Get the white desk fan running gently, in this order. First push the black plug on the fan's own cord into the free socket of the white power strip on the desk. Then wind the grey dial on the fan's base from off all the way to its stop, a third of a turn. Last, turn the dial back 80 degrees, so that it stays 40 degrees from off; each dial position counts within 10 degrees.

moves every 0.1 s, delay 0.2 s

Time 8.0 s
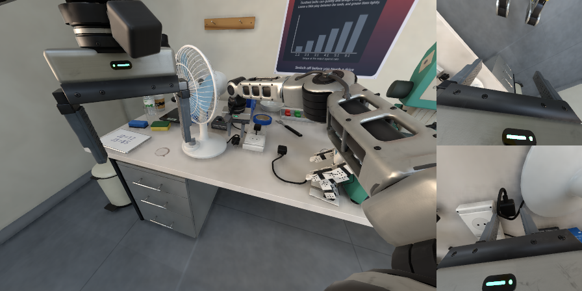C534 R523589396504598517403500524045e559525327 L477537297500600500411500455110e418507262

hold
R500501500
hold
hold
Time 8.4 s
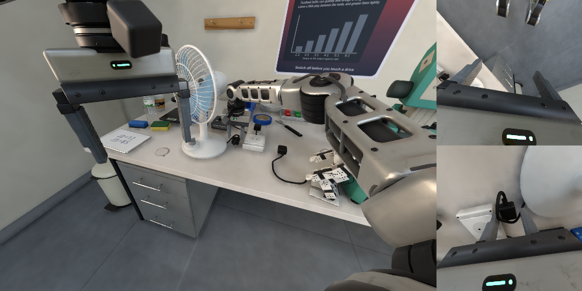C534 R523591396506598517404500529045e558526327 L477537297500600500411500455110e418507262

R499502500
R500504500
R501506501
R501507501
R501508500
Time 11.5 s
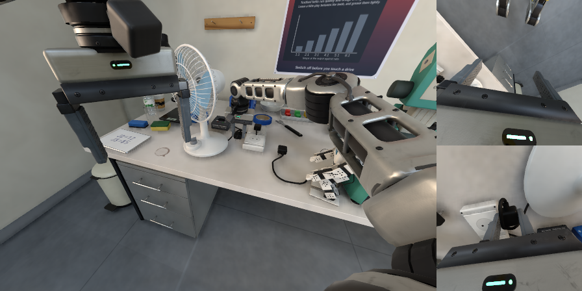C534 R527589396505599515404500528035e561526326 L477537297500600500411500455110e419507262

R510493503501502500500
R510494503
hold
hold
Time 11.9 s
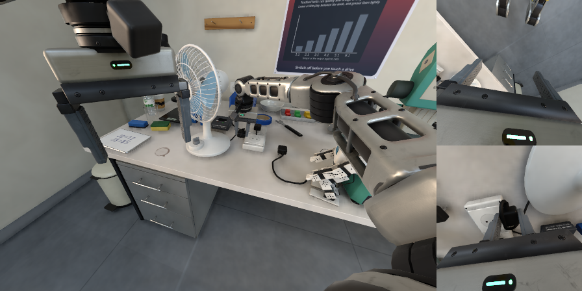C534 R530588397504599515404500529035e563526326 L477537297500600500411500455110e418507262

hold
hold
hold
hold
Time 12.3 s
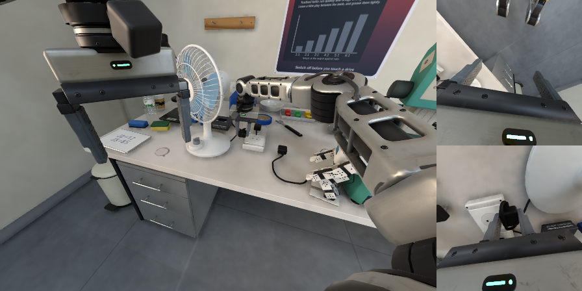C534 R531588397504599515404500529035e564526326 L477537297500600500411500455110e419507262

hold
hold
hold
R502496502502495499500
R501497502502489499500e503496499
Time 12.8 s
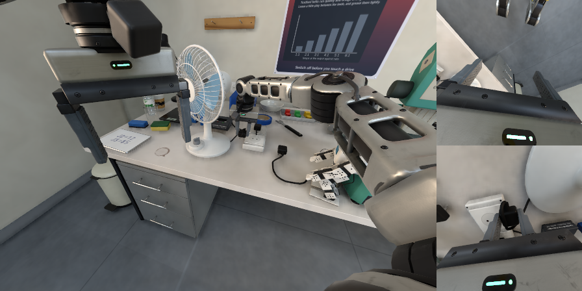C534 R531588397504599515404500529035e564526326 L477537297500600500411500455110e418507262

R499498501501486500500
R497499501501484500500
R497500500501483500500
R496501500501482500500
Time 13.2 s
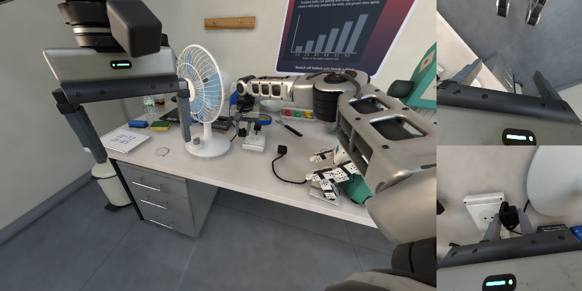C534 R531588398503599517402500519035e564525326 L477537297500600500411500455110e418507262

R495501499501483500500
R495501498501485500500
R495502498502487500500
R495502499502490500500
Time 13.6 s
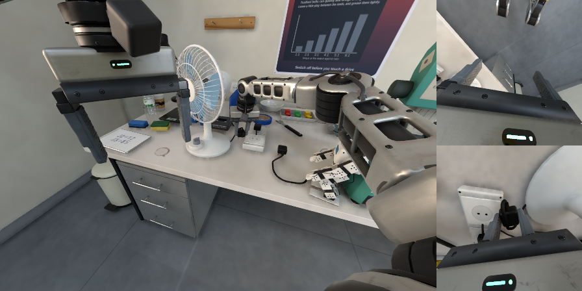C534 R529588398498598518401500490035e566526326 L477536297500600500411500455110e418507262

R496500500501494500500
hold
hold
R500500499
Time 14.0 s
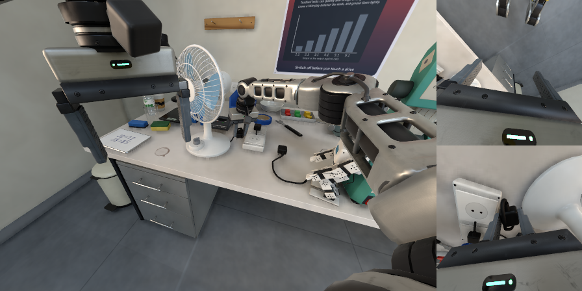C534 R527589397495598520403501475035e568526325 L477536297500600500411500455110e418507262

hold
hold
Re499497500
Re498492499
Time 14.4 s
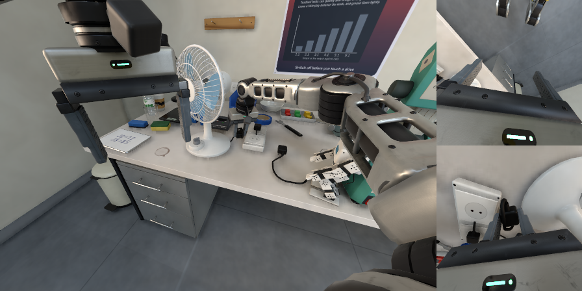C534 R527589397495598520403500475035e568526325 L477536297500600500411500455110e418507262

Re495488499
Re494487499
Re494488499
Re493488499
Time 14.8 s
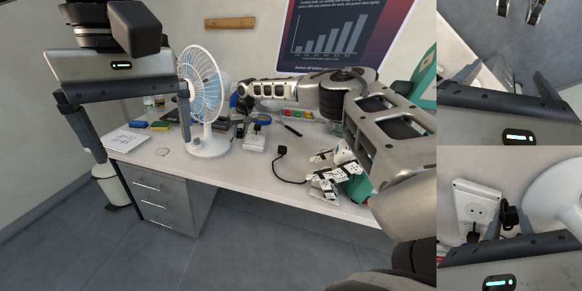C534 R527589397495598520403500475035e567523325 L477537297500600500411500455110e418507262

Re492489499
hold
hold
hold
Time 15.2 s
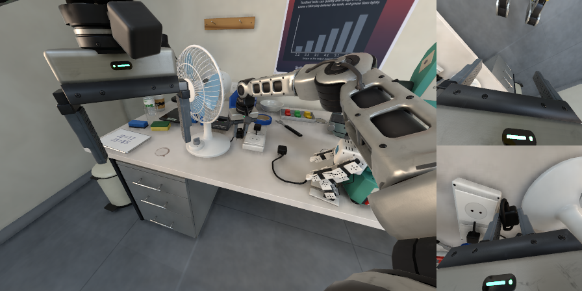C534 R527589397495598520403500475035e564519325 L477537297500600500411500455110e418507262

R499501498502498501500
R499502495505497502500
R500502491507497502500
R500502488509497503500e530497492
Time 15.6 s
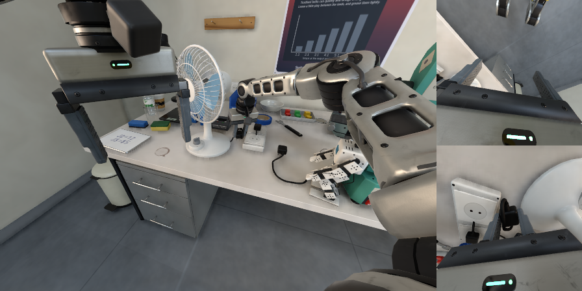C534 R527589396494597522404500473035e564518324 L477536297500600500411500455110e418507262

R500503487510497503500e533501490
R499503487511497504500e530503490
R497504488510498504500e524505492
R497504490510500503500e519507494
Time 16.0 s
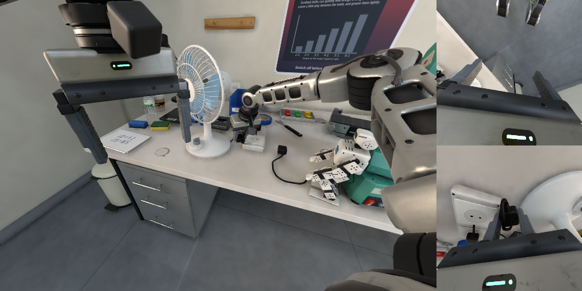C534 R526591392489593535405500469035e576516321 L477537297500600500411500455110e418507262

R496504491509502502500e515510496
R495504492509503502500e512510497
R496504494509504502500e511511497
R496505495509505502500e507512499
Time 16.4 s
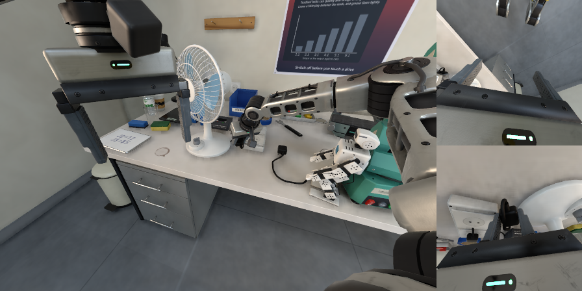C534 R525593387486586548405501470035e585519318 L477537297500600500411500455110e418507262

R496505495509505502500e505513500
R496505495508506502500e505514500
R497505495507506502500e503516501
R497505496507506502500
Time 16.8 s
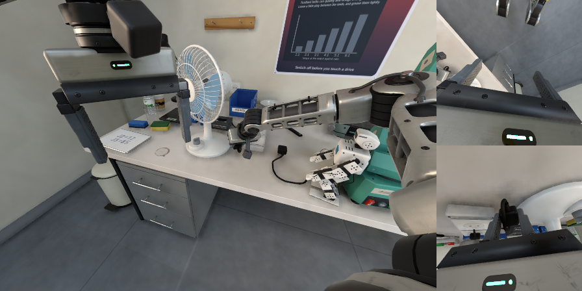C534 R523595385487579560403501477035e588524318 L477537297500600500411500455110e418507262

R498505497506506502500
R498504498505506501500
R499503498503503500500
hold
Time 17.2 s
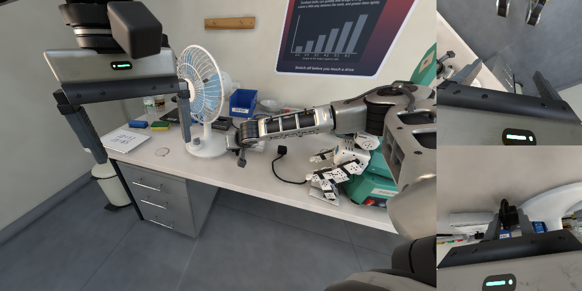C534 R522597384490572569401499487035e588530318 L477537297500600500411500455110e418507262

hold
hold
R500500500500501500514
R500500500500501500503
hold
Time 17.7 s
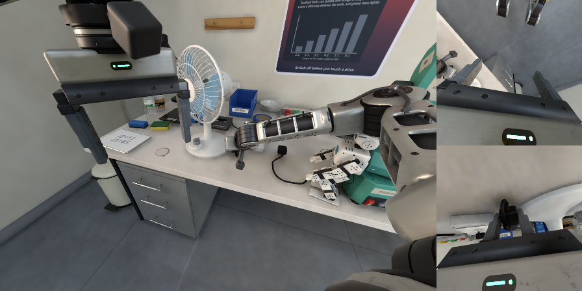C534 R522598384492571570401500488035e587531319 L477537297500600500411500455110e418507262

hold
R500500500500499500512
R500499501
hold
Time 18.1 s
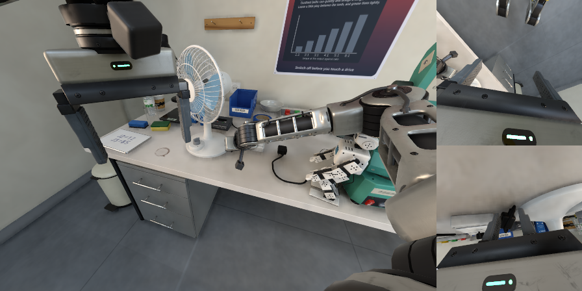C534 R522598384492571570401500489038e587531319 L477537297500600500411500455110e418507262

hold
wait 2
R500498500 L500498500
R500491500e498490501 L500491500e500491500
R500483500e498481501 L500482500e500482500
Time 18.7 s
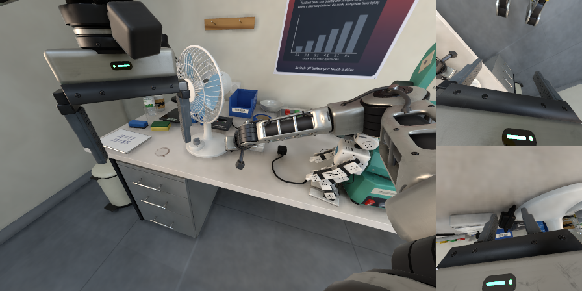C534 R522598384491571570401500488050e587530319 L477537297500600500411500455110e418507262

R499477500e499477501 L500476500e500477500
R500476500e500478500 L500476500e501477500
R500476500e500478500 L500477500e501478500
R500481500e499480500 L500481500e500480500
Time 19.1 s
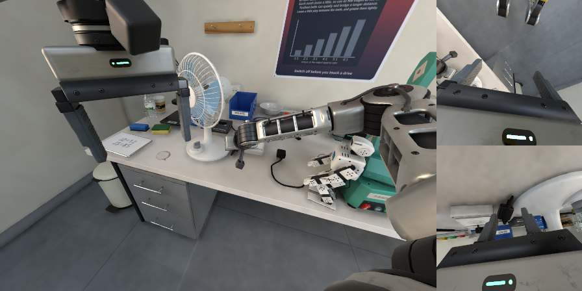C534 R521597384491571570401500488050e587530319 L477536297500600500411500455110e419507262

R500489500e498486501 L500489500e499486500
hold
hold
hold
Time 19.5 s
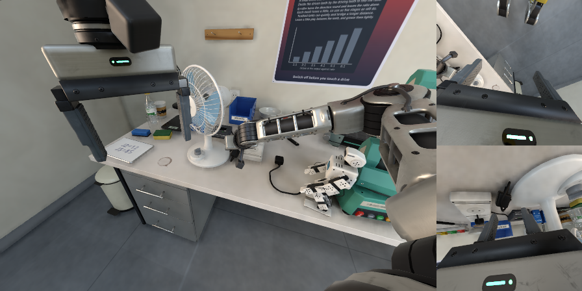C534 R521597384491571570401500488050e587530319 L477536297500600500411500455110e419507262

hold
L500499500
L500499500
R500500500e499499501 L500497500e500497500
Re498497501 L500494500e500494500
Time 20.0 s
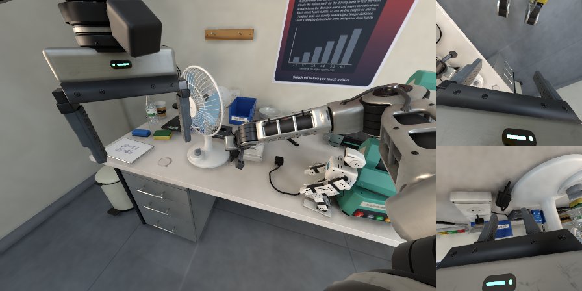C534 R521597384492571570401500488050e587530319 L477536297500600500411500455110e418507262

Re497495502 L500492500e500492500
R500501500e497494502 L500490500e500490500
Re496493503 L500487500e500487500
Re496491503 L500485500e500484500
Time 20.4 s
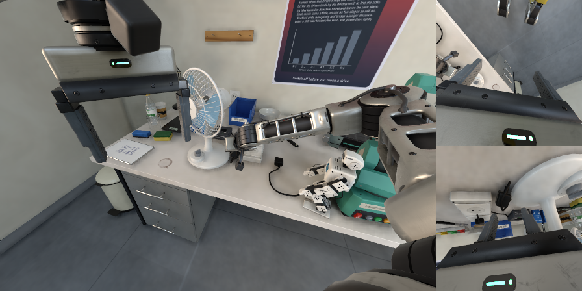C534 R522599384492571570401500488050e586531319 L477536297500600500411500455110e418507262

Re495490503 L500483500e500483500
Re495491503 L500482500e500482500
Re495491503 L500480500e500481500
Re494490503 L500479500e500480500
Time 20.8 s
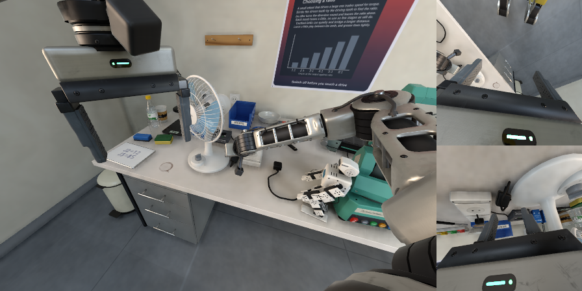C534 R521605384491571570401500488050e585532320 L477536297500600500411500455110e419506262

Re494490503 L500479500e500480500
Re494490503 L500479500e501479500
Re493490503 L500478500e501479500
Re493491502 L500479500e500480500
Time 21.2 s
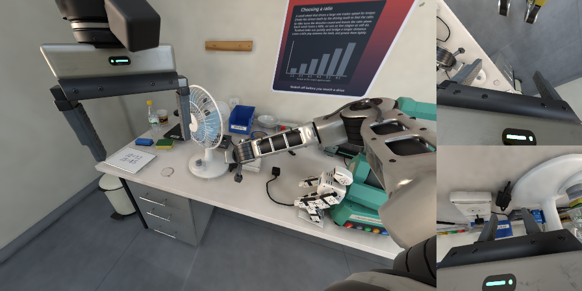C534 R521615384492571570401500488050e582537322 L477536297500600500411500455110e419506262

Re493491502 L500480500e500480500
Re493491502 L500482500e499481500
Re493491502 L500483500e499481500
Re493491501 L500485500e498483500
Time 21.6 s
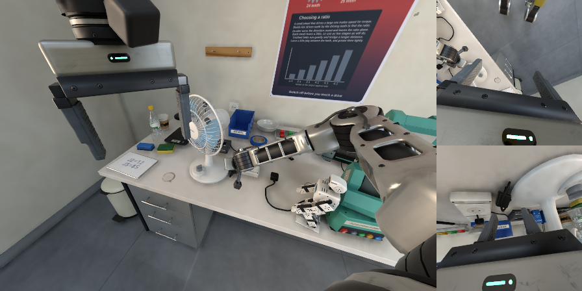C534 R521623384492571570401500488050e580542323 L477535297500600500411500455110e419506262

Re494493501 L500487500e499486500
R500499500e496495501 L500490500e500489500
Re497497500 L500492500e500492500
L500494500e500494500
